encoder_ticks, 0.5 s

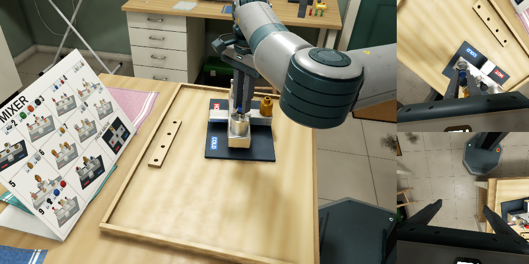R joints 86 43 -59 123 -76 115 -97, 476 -215 264, 0 0 -100, 0 100 0, 128. L joints 100 58 -96 119 95 -89 -55, 521 312 158, 0 0 -100, 91 -42 0, 20. Torso joints 744. Base. Camera 300 1063 687, 33 -71 -63, -91 -42 0
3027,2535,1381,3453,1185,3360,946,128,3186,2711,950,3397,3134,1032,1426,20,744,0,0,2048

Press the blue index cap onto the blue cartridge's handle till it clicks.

3027,2534,1381,3452,1185,3361,945,128,3189,2711,932,3398,3129,1046,1427,13,744,0,0,2048
